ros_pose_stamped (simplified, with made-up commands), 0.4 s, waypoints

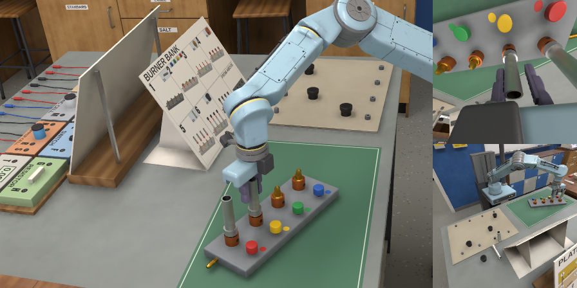R 568 329 110, 0 0 -100, 41 91 0, 31. Base. Camera 261 1320 860, 31 -80 -52, -95 -30 -11
pose: {position: {x: 0.5680, y: 0.3290, z: 0.1097}, orientation: {x: -0.208, y: -0.978, z: 0.001, w: 0.001}}
gripper: {position: 0.0311}
base: {forward: 0.0000, left: 0.0000, turn_left: 0.000}

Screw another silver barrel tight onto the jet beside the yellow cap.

pose: {position: {x: 0.5685, y: 0.3295, z: 0.1096}, orientation: {x: -0.208, y: -0.978, z: 0.001, w: 0.001}}
gripper: {position: 0.0121}
